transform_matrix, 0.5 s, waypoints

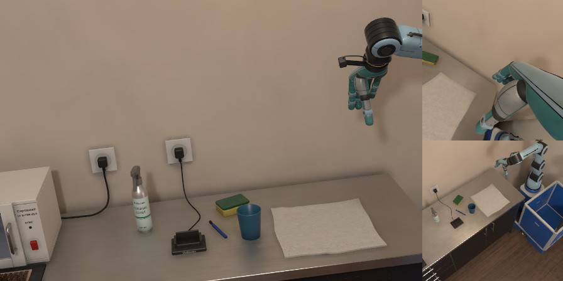R 286 534 343, 0 0 -100, 100 0 0, 114, tips 18 -13 147, 25 124 148, 5 125 149, -15 125 145, -33 123 122. Camera -1279 1008 921, 93 -3 -36, -7 -99 -10
matrix: -0.001 1.000 0.000 0.286 1.000 0.001 0.000 0.534 0.000 0.000 -1.000 0.343; gripper: 0.114; thumb: 0.018 -0.013 0.147; index: 0.025 0.124 0.148; middle: 0.005 0.125 0.149; ring: -0.015 0.125 0.145; little: -0.033 0.123 0.122

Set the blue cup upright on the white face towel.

matrix: -0.102 0.995 -0.001 0.286 0.995 0.102 0.000 0.565 0.000 -0.001 -1.000 0.319; gripper: 0.102; thumb: 0.018 -0.003 0.149; index: 0.025 0.117 0.150; middle: 0.005 0.120 0.149; ring: -0.015 0.121 0.145; little: -0.033 0.120 0.124
